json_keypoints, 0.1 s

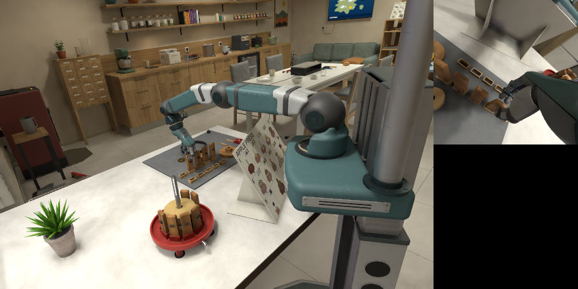R 604 -297 110, 16 -18 -97, -81 54 -23, 21, tips 15 29 125, 24 65 126, 6 65 126. Base. Camera 153 719 656, 26 -87 -42, -96 -25 -9
{"arm": {"points": [585.0, -275.6, 226.3, 620.8, -308.4, 114.7, 587.8, -286.3, 105.0], "thumb": [15.5, 28.6, 124.5], "index": [24.3, 64.5, 125.6], "middle": [6.0, 64.5, 125.6]}, "base": [0.0, 0.0, 0.000]}

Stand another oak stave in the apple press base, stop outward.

{"arm": {"points": [584.5, -276.1, 217.1, 616.8, -306.9, 104.5, 590.8, -289.6, 97.0], "thumb": [15.5, 33.6, 124.5], "index": [24.3, 58.5, 125.6], "middle": [6.0, 58.5, 125.6]}}
